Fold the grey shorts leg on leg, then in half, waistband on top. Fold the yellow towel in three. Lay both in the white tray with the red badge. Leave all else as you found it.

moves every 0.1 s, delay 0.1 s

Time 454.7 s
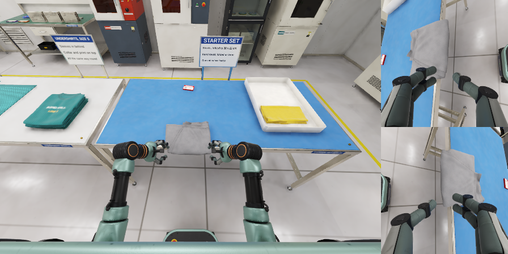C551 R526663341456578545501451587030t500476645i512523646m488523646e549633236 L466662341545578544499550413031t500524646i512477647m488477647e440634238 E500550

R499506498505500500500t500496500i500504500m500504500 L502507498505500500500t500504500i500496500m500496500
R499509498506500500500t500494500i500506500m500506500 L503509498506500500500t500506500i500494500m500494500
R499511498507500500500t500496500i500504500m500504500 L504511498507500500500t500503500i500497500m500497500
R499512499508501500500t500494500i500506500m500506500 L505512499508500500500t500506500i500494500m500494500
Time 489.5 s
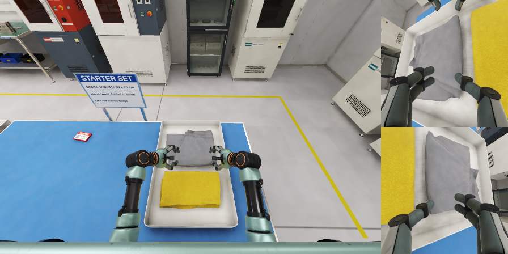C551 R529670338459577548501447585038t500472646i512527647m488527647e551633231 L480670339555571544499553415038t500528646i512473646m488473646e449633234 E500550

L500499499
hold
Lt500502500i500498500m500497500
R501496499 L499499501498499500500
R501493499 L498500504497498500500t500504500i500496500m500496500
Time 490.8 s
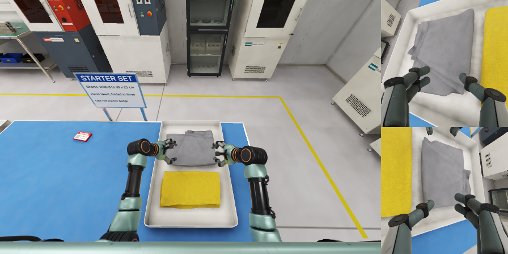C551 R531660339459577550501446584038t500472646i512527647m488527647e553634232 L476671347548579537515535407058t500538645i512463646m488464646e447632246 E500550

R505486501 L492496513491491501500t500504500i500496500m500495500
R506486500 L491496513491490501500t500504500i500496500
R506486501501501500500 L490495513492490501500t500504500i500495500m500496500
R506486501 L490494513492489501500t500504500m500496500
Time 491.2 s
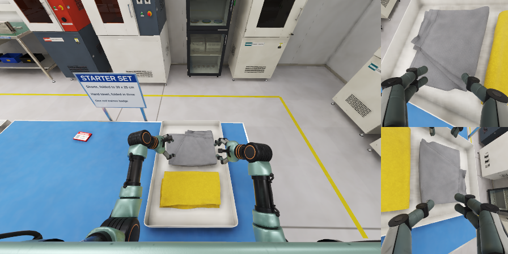C551 R534655339460576551501445584038t500472646i512527647m488527647e556634234 L472670353542584533528523407067t500543645i512459646m488459646e446631255 E500550

R507486501501501499500 L490494513491488502500t500504500i500495500m500495500
R508486501 L489493514491488502500t500504500
R508487501501501499500 L488491514492488502500t500504500i500495500m500496500
R508487501501501499500 L487490513492487502500t500504500m500496500
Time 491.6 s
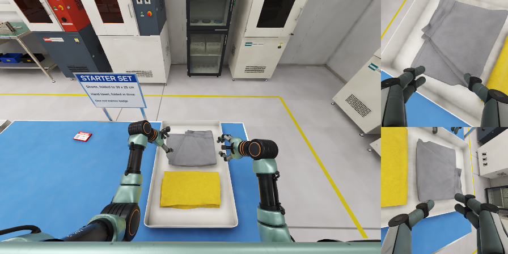C551 R537650340461576552502444583038t500472646i512527647m488527647e559634235 L468668359536589529542512410075t500547645i512455646m488455647e446628262 E500550

R508486500501501498500 L487489513492486502500t500504500i500495500m500495500
R508486500501501498500 L487488513492486502500t500503500
R509487501501501498500 L486487512493485503500t500504500i500496500m500496500
R510487501501501498500 L486486512493485503500
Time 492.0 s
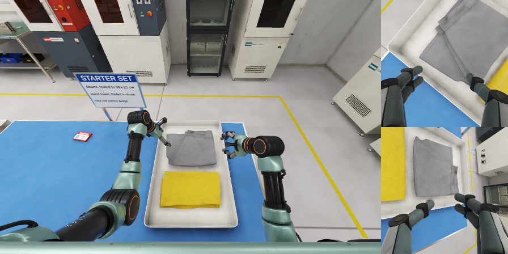C551 R541643341464577554501443582038t500472646i512527647m488527647e564633238 L461663365526594524562503421085t500551646i512450646m488450647e444623273 E500550

R510488501501502498500 L487486511493485503500t500505500i500495500m500495500
R509489501502502498500 L487485510494486503500t500503500i500497500m500497500
R509489501 L487484510495486503500t500505500i500495500m500495500
R509489501501501498500 L487485509495486503500t500502500i500498500m500498500
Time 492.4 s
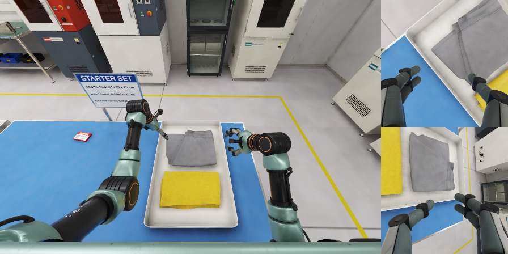C551 R545639342468576556502441581038t500472646i512527647m488527647e569633239 L455657370517597520577499437093t500556646i512445647m488445647e443618281 E500550

R510490501501501498500 L487485508495486503500t500505500i500495500m500495500
R509491501501501498500 L487484508496486502500t500503500i500497500m500497500
R509492501501502498500 L488484507497487502500t500506500i500494500m500494500
R508492500501502498500 L489485505496488503500t500503500i500497500m500497500
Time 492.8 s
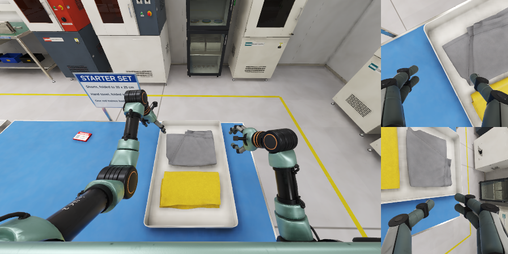C551 R549635343471577557502440580038t500472646i512527647m488527647e574632241 L450650374510598516589499454103t500560646i512441647m488441647e442613287 E500550

R508492500502501498500 L490485505497488503500t500505500i500495500m500495500
R508493500502501498500 L490485504498489502500t500502500i500497500m500497500
R507495500501501498500 L491487503498490502500t500505500i500495500m500495500
R506495500501501498500 L492488503498491502500t500503500i500497500m500497500
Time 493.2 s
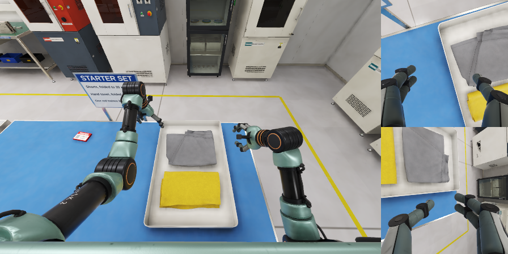C551 R553633343475576559501439579038t500472646i512527647m488527647e578631242 L445645376504599513595500470112t500565646i512436647m488436647e441608292 E500550

R506495501 L493489503498492502500t500505500i500495500m500495500
R505496500500501499500 L494491502498493502500
R503498499 L497494500499496501500
hold
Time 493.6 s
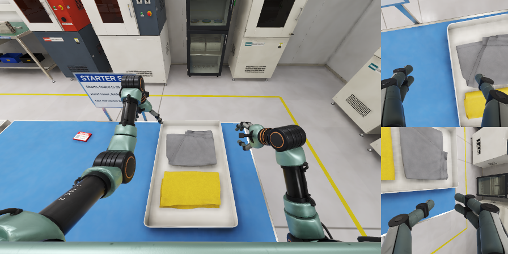C551 R555632344477577560501439579038t500472646i512527647m488527647e580630242 L443641377500599510598502479122t500570646i512431647m488431647e441605294 E500550

hold
hold
hold
B500504500
B500512500
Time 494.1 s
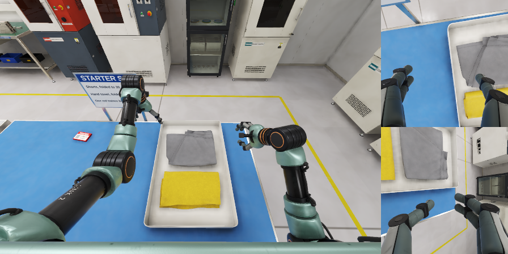C551 R555632344476577560501439579038t500472646i512527647m488527647e580630242 L443641377500599510598502480122t500570646i512431647m488431647e441605295 E500550

R498498499 B501521499
L495499499 B501530499
B501537500
B501544500
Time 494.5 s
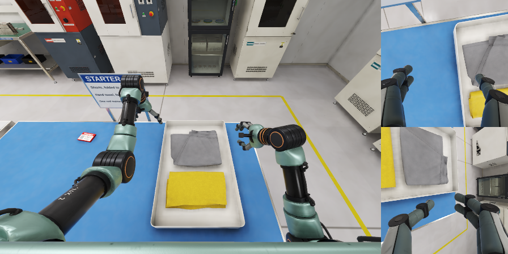C551 R554631344476577560501439579038t500472646i512527647m488527647e581630243 L442641377500599510598502480122t500570646i512431647m488431647e442605295 E500550

B502550499
B502557498
B502561499
B502564499
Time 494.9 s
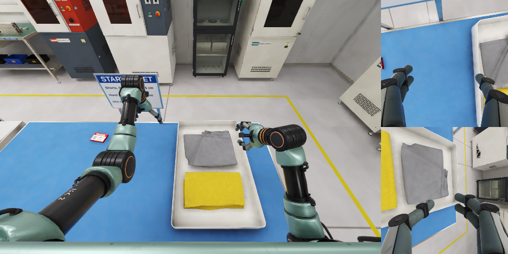C551 R555631344476577560501439579038t500472646i512527647m488527647e580630243 L443641377500599510598502480122t500570646i512431647m488431647e441605295 E500550

B503569499
B503570499
B503571499
B502570498
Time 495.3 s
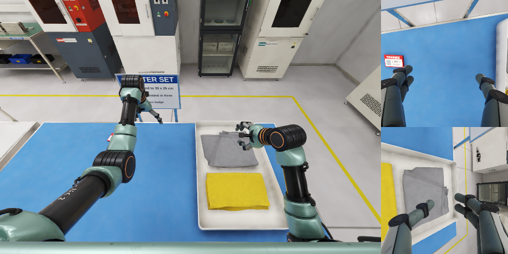C551 R555631344476577560501439579038t500472646i512527647m488527647e580630243 L443641377500599510598502480122t500570646i512431647m488431647e441605295 E500550

B502568499
B502567499
B502563499
B502558499
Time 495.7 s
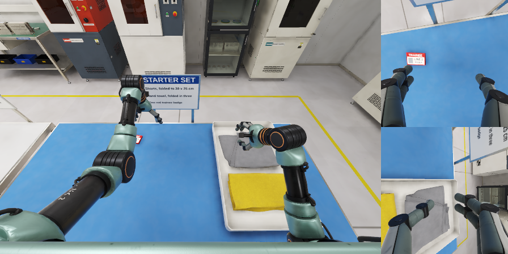C551 R555631344477577560501439579038t500472646i512527647m488527647e581630243 L443641377500599510598502480122t500570646i512431647m488431647e442605295 E500550

B502553499
B502546499
B501539499
B501531499
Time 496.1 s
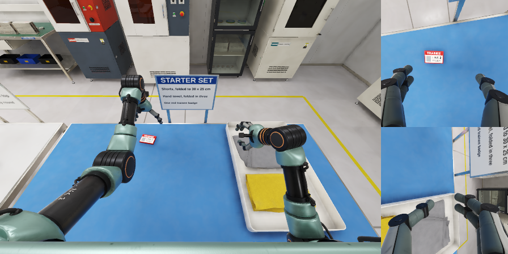C551 R555631344477577560501439579038t500472646i512527647m488527647e582630242 L443641377501599510598501480122t500570646i512431647m488431647e442605294 E500550

B501525500
B501516500
B500507500
hold
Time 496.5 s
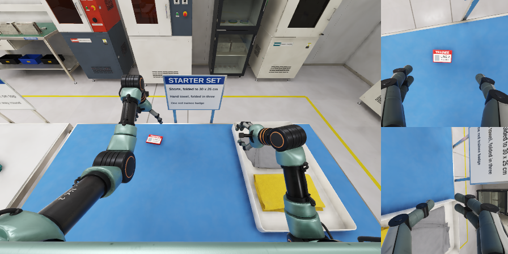C551 R556631344477577560501439579038t500472646i512527647m488527647e582630242 L443641377501599510598501480122t500570646i512431647m488431647e443605295 E500550

hold
hold
hold
hold
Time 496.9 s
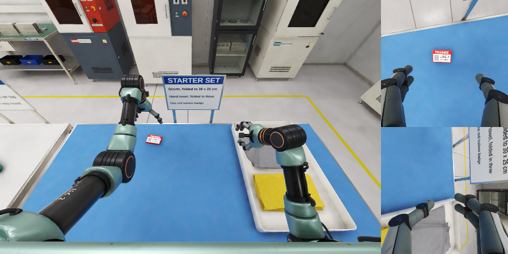C551 R555631344476577560501439579038t500472646i512527647m488527647e580630243 L443641377500599510598502480122t500570646i512431647m488431647e440605295 E500550

hold
hold
hold
hold
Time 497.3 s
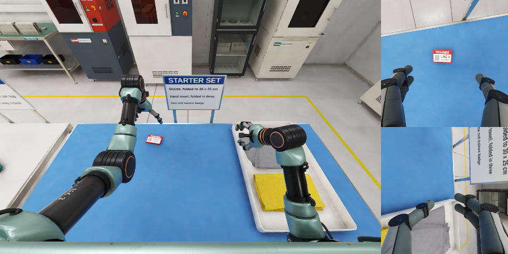C551 R555631344477577560501439579038t500472646i512527647m488527647e580630243 L443641377500599510598502480122t500570646i512431647m488431647e441605295 E500550

R500502499e499503501 L500502499e500502501
R499509499e499510501 L499509499e500509501
R499517499e499517501 L499517499e500516501
R500523499e499521500 L500523499e500520500
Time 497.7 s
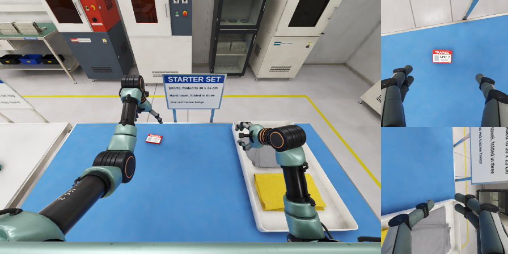C551 R555632344476577560501439579038t500472646i512527647m488527647e580630243 L443642378500599510598502480122t500570646i512431647m488431647e441605295 E500550

R500525499e498522498 L500525499e500521500
R500522499e498521500 L500522498e500520500
R500520498e499521501 L500520498e500520501
R500519499e500520502 L500518499e500519501
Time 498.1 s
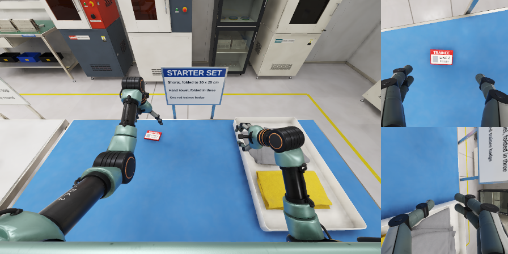C551 R555633344476577560501439579038t500472646i512527647m488527647e580630242 L443643377500599510598502480122t500570646i512431647m488431647e441606294 E500550

R500519499e499521502 L500519499e500519501
R500518499e499520502 L500519499e500519501
R500517499e499520503 L500517499e500519501
R500512499e501519505 L499512499e500517503
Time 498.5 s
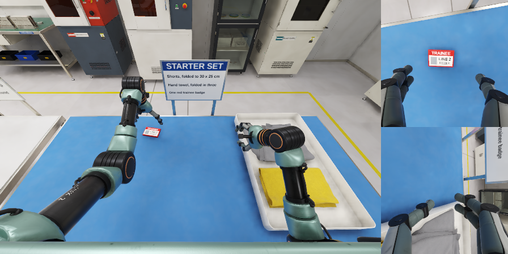C551 R555633344477577560501439579038t500472646i512527647m488527647e580630242 L443643377500599510598502480122t500570646i512431647m488431647e441606294 E500550

R500505499
hold
hold
hold
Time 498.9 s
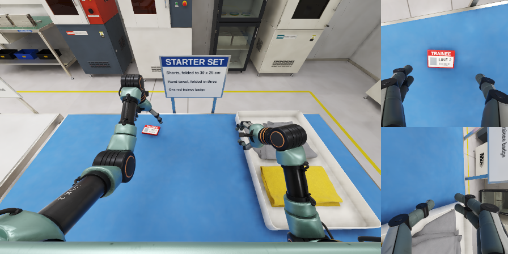C551 R555631344477577560501439579038t500472646i512527647m488527647e580630243 L443641377500599510598502480122t500570646i512431647m488431647e441605295 E500550

hold
L499503501
L498506503t500499500
L498508504500499499500i500501500m500501500
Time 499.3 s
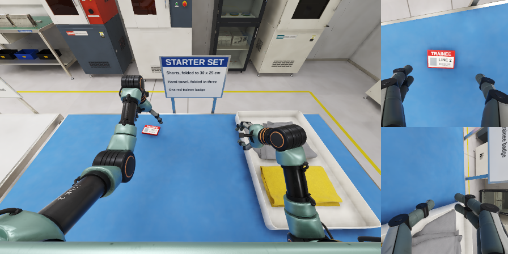C551 R555631344477577560501439579038t500472646i512527647m488527647e580630243 L442642378500599510598502480122t500570646i512431647m488431647e441605295 E500550

L497510504i500501500m500499500
L497512504t500496501i500503501m500503501
L497513505500500499500t500499500i500501500m500501500
L497515505t500497501i500502501m500503501
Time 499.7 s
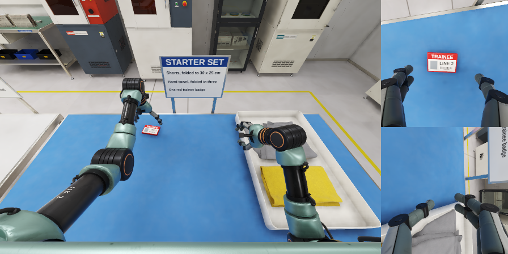C551 R555631344477577560501439579038t500472646i512527647m488527647e580630243 L441648381502600510598500480118t500567646i512433647m488432647e440603296 E500550

L497515504t500501499i500500499m500501499
L498516503t500498500i500502500m500501500
L499516501t500494501i500505501m500504501
L499517500t500501500i500499500m500499500
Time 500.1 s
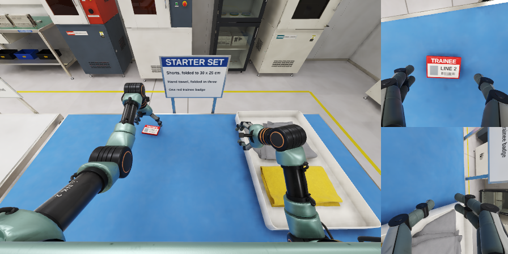C551 R555631344477577560501439579038t500472646i512527647m488527647e580630243 L441655383502600510598500480114t500565646i512435647m488434647e439602297 E500550

L499517500t500502500i500499500
L500515500t500504499i500498499m500498499
L500513500
L500511499
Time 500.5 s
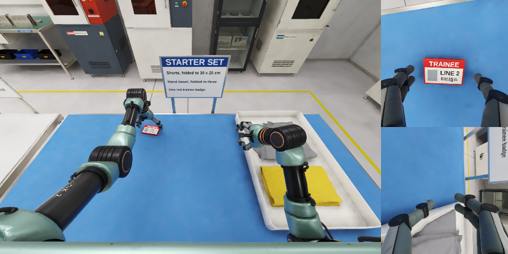C551 R555631344477577560501439579038t500472646i512527647m488527647e580630243 L440662383502600510598500480117t500567646i512434647m488433647e439602297 E500550

L500508499
L500505499
hold
hold
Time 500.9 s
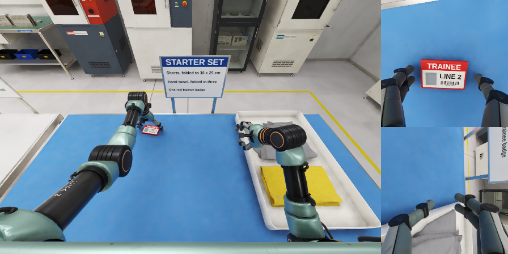C551 R555631344477577560501439579038t500472646i512527647m488527647e580630243 L440665383502599510598500480117t500568646i512434647m488433647e439601298 E500550

hold
L500499498
L500500498
L499501499
L499502499
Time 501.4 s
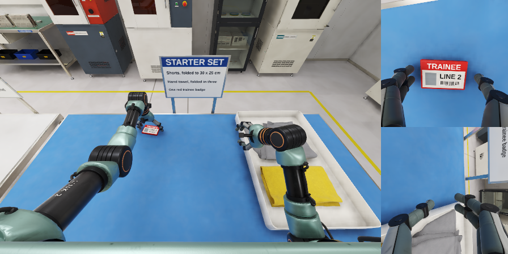C551 R555631344477577560501439579038t500472646i512527647m488527647e580630243 L440666383502599510598500480117t500568646i512434647m488433647e439602298 E500550

L499502499501499499500
L500502498
L500502498
L500501499
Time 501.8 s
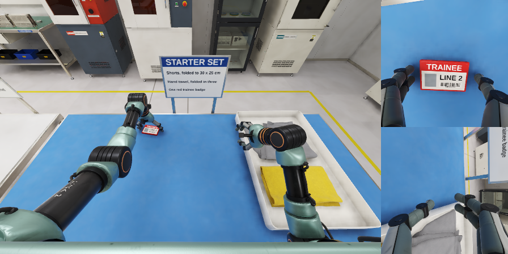C551 R555631344477577560501439579038t500472646i512527647m488527647e580630243 L440667383503599511598500481117t500568646i512434647m488433647e439602297 E500550

L500501499
L500502499
hold
L500499498m500501500
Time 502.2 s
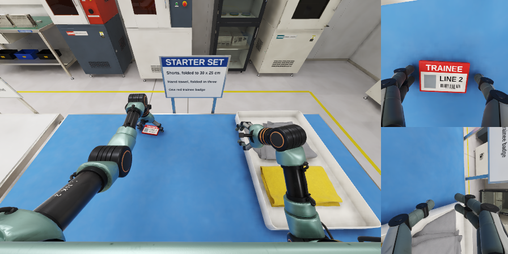C551 R555631344477577560501439579038t500472646i512527647m488527647e580630243 L440668384502599511598500481117t500568646i512434647m488433647e439602298 E500550

hold
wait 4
Lt500497500
L499498499t500493501i500505501m500506501
Lt500484503i500512503m500513503
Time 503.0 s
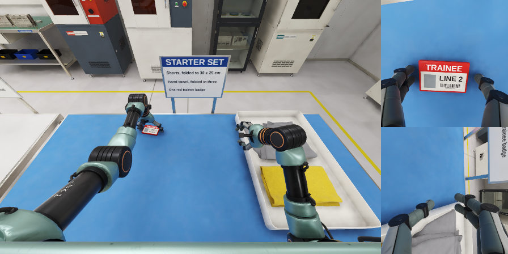C551 R555631344477577560501439579038t500472646i512527647m488527647e580630243 L440668383502599511598500481117t500567646i512434647m488433646e439602297 E500550

L500498499500500500500t500477503i500519503m500519503
L500499498t500481501
Lt500490500i500510500m500511501
Lt500498500i500504500m500503500
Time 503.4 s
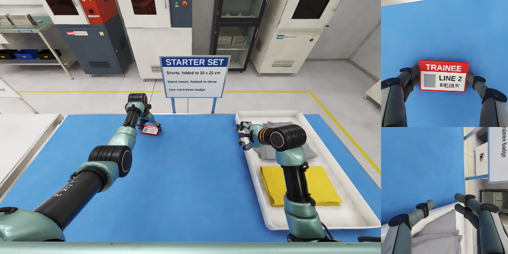C551 R555631344477577560501439579038t500472646i512527647m488527647e580630243 L440667383502599511598500481092t500552648i512444649m488444649e439602298 E500550

Lt500500499i500503500m500502500
Li500502500m500501500
Lt500497500i500503500m500502500
Lt500494500i500504500m500504500
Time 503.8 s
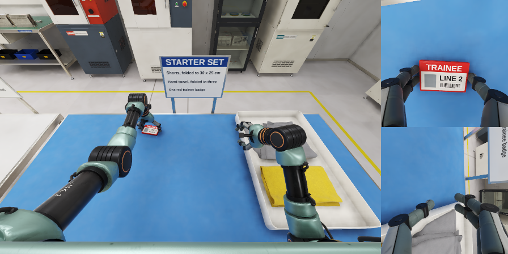C551 R555631344477577560501439579038t500472646i512527647m488527647e580630243 L440667383502599511598500481094t500555647i512444648m488443648e439602298 E500550

Lt500491501i500507501m500506501
Lt500484500i500513501m500512501
Lt500483500i500514501m500513501
Lt500479498i500520499m500519500
hold
Lt500479498i500520499
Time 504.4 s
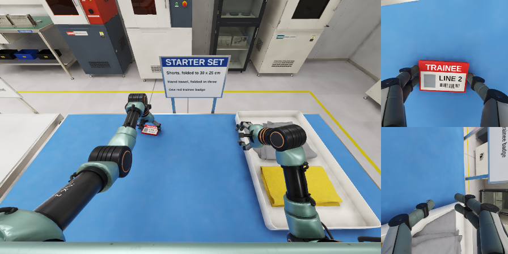C551 R555631344477577560501439579038t500472646i512527647m488527647e580630243 L440667383502599511598500481091t500552647i512445648m488445648e439602297 E500550

Lt500478498
Lm500517500
hold
hold
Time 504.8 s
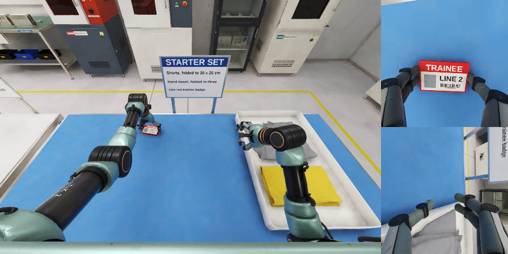C551 R555631344477577560501439579038t500472646i512527647m488527647e580630243 L440667383502599511598500481091t500553646i512445647m488445647e439602297 E500550

L500497499
L500494499
L500490499
L500487499
L501486498
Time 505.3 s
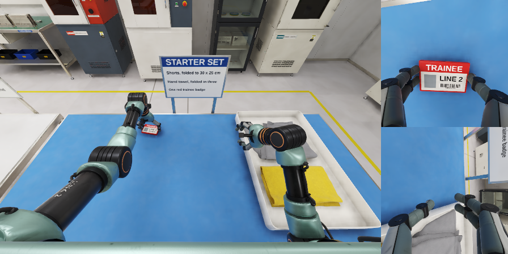C551 R555631344477577560501439579038t500472646i512527647m488527647e580630243 L440665383502599511598500481091t500553646i512446647m488445647e439602297 E500550

L501485498
L501484497
L501483497500499500500
L502481496500498500500
